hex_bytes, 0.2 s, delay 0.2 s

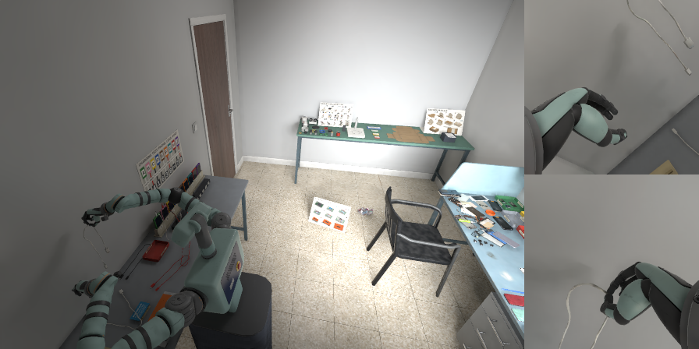R -840 880 896, -45 85 -26, -88 -39 26, 0, tips 15 32 91, 17 44 92, 5 37 55. L -742 1002 618, -33 94 7, 92 34 -19, 28, tips 13 -19 104, 18 -60 105, 4 -60 106. Base. Camera 2147, -1 55 83, 100 1 0

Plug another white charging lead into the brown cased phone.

81B81B7CA800800800FE6800800800800800800800800800800800800800800800A75800800800800800800800800800800800800
